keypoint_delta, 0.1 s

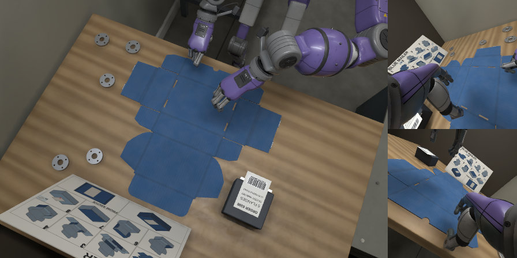R 16 949 545, -7 99 -16, -38 -17 -91, 25, tips 16 19 106, 16 74 107, 6 44 74, -10 40 66. L 101 821 352, 0 100 0, 91 0 41, 71, tips 15 -6 124, 21 -93 126, 4 -91 125, -12 -91 121. Base. Camera 1792, -1 96 29, 100 1 0

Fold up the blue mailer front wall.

R500500500t501500500i500500500m499500500r499500500 L487536497496500484504500515t500496500i500509499m500505500r500505500 B500500500
